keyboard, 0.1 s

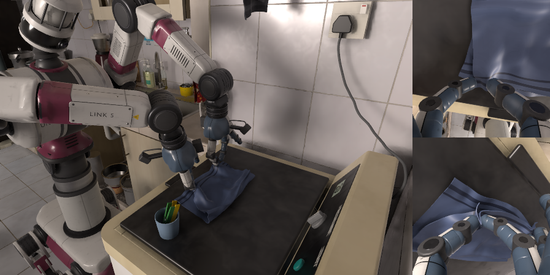R -53 415 558, 18 95 25, -13 -22 97, 0, tips 0 -11 145, 23 77 145, 0 6 147, -23 77 145. L 25 419 676, 2 100 3, -51 4 -86, 11, tips 0 16 145, 23 -103 129, 0 -13 147, -23 -102 129. Camera 459, -1 46 89, 100 3 0

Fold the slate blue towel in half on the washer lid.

R> q1 L> a2
